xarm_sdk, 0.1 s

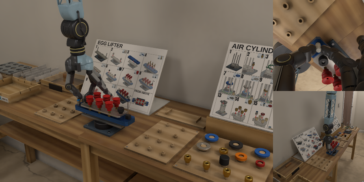R 628 120 893, 3 -4 -100, 65 -76 5, 5, tips 0 -16 175, 30 95 177, 0 12 178, -30 108 170. Base. Camera -279 -722 1381, 79 50 -36, 53 -85 -1
arm.set_servo_cartesian([627.9, 119.6, 892.8, 177.2, 0.0, 40.5])
arm.set_gripper_position(29)
arm.move_thumb(0.0, -16.1, 175.1)
arm.move_index(30.3, 95.0, 176.6)
arm.move_middle(0.0, 12.4, 177.5)
arm.move_ring(-30.3, 108.2, 170.2)
base.move(0.0, 0.0, 0.0)

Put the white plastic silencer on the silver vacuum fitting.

arm.set_servo_cartesian([628.4, 119.6, 891.7, 177.2, 0.0, 40.5])
arm.set_gripper_position(0)
arm.move_thumb(0.0, -9.4, 173.1)
arm.move_index(30.3, 95.5, 176.0)
arm.move_middle(0.0, 3.0, 174.2)
arm.move_ring(-30.3, 109.1, 169.6)
